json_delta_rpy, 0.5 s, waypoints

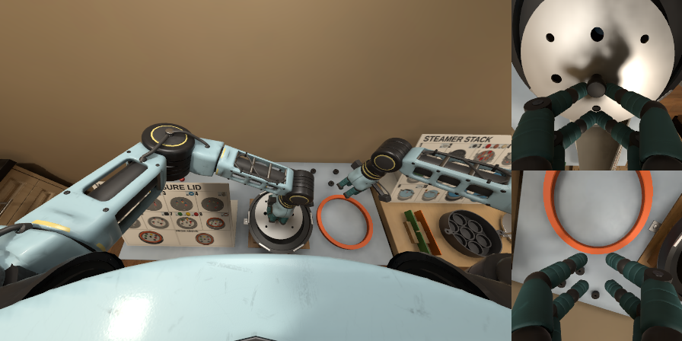R 364 -340 156, 1 0 -100, -38 92 0, 20, tips 19 -18 131, 19 18 131, -19 18 131, -19 -18 131. L 292 -68 126, 0 20 -98, -100 2 0, 14, tips 18 15 131, 19 -16 131, -19 -6 128, -19 5 127. Base. Head 0 60. Camera 120 -4 729, 49 0 -87, 0 -100 0

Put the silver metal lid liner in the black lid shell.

{"right": {"position": {"x": 0.3, "y": 0.7, "z": 0.1}, "thumb": {"thumb_x": -0.2, "thumb_y": 0.7, "thumb_z": 0.2}, "index": {"index_x": 0.0, "index_y": 0.1, "index_z": -0.1}, "middle": {"middle_x": 0.0, "middle_y": 0.7, "middle_z": -0.2}, "ring": {"ring_x": 0.0, "ring_y": 0.3, "ring_z": 0.1}}, "left": {"position": {"x": -7.5, "y": -8.6, "z": -4.8}, "rotation": {"roll": -0.4, "pitch": 0.0, "yaw": -0.1}, "grip": 0.00, "thumb": {"thumb_x": 0.1, "thumb_y": -20.5, "thumb_z": -9.8}, "index": {"index_x": 0.0, "index_y": 32.2, "index_z": -17.9}, "middle": {"middle_x": 0.0, "middle_y": 20.6, "middle_z": -13.0}, "ring": {"ring_x": 0.0, "ring_y": -20.5, "ring_z": -13.3}}, "base": {"forward": 0.1, "left": 0.1, "turn_left": 0.0}}
